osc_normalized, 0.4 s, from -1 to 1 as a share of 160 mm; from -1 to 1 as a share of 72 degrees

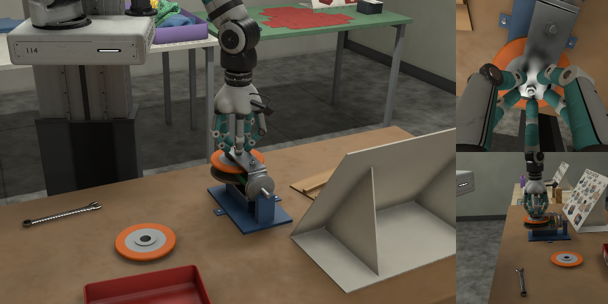R 333 436 130, 0 0 -100, -25 -97 0, 32, tips 0 -24 146, 23 -8 146, 14 20 147, -14 20 146, -23 -8 146. Camera 1439 381 664, -89 3 -45, 3 100 1

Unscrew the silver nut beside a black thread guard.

[0.000, 0.000, 0.000, 0.000, 0.000, 0.000, 0.73, 0.000, 0.040, 0.000, -0.043, 0.014, 0.001, -0.011, -0.017, -0.002, 0.025, -0.034, 0.001, 0.036, 0.016, 0.002]
